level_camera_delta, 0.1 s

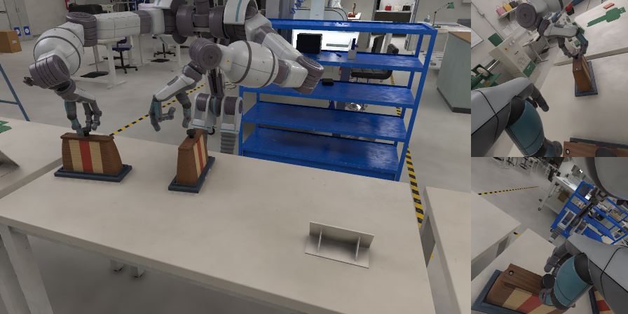R -535 442 1129, 0 100 0, 33 0 95, 36, tips 22 30 153, 33 86 155, 9 86 155. L -207 392 1031, 0 100 0, 94 0 35, 46, tips 21 -13 152, 22 -103 153, 9 -54 92. Base. Camera 627, 0 44 90, 100 -1 0

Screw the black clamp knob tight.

R500501499500524500488t500498500i500489500m500489500 L500500500500500500499t500500500m500500500 B500500500
